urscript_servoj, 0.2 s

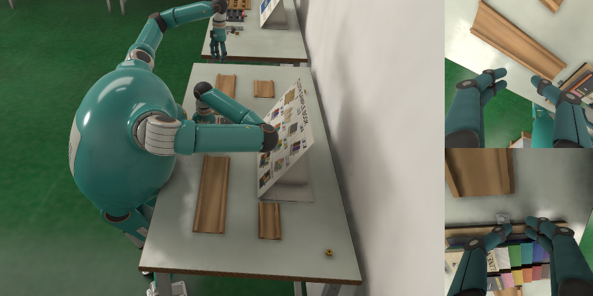R joints 95 30 -68 132 83 -99 -37, 261 0 881, 0 1 -100, -92 39 0, 21, tips 0 -20 146, 12 19 147, -12 18 147. L joints 80 89 -35 102 -79 109 -46, 450 380 1043, 0 0 -100, 13 -99 0, 40, tips 0 29 145, 12 -28 146, -12 -28 146. Torso joints 430. Base. Camera -58 -1113 1813, 26 72 -64, 94 -33 1
servoj([1.6545, 0.5320, -1.1912, 2.3105, 1.4467, -1.7223, -0.6394]) # right
rq_move(213) # right
set_thumb([0.000, -0.020, 0.146]) # right
set_index([0.012, 0.019, 0.147]) # right
set_middle([-0.012, 0.018, 0.147]) # right
servoj([1.3926, 1.5574, -0.6133, 1.7840, -1.3710, 1.8992, -0.8011]) # left
rq_move(174) # left
set_thumb([0.000, 0.029, 0.145]) # left
set_index([0.012, -0.028, 0.146]) # left
set_middle([-0.012, -0.028, 0.146]) # left
set_torso([0.430])
set_base([0.000, 0.000, 0.0000])

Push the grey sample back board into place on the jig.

servoj([1.6543, 0.5282, -1.1936, 2.3049, 1.4433, -1.7214, -0.6329]) # right
rq_move(210) # right
set_middle([-0.012, 0.021, 0.148]) # right
servoj([1.3923, 1.5577, -0.6133, 1.7832, -1.3710, 1.8989, -0.8022]) # left
rq_move(175) # left
set_thumb([0.000, 0.029, 0.146]) # left
set_index([0.012, -0.027, 0.146]) # left
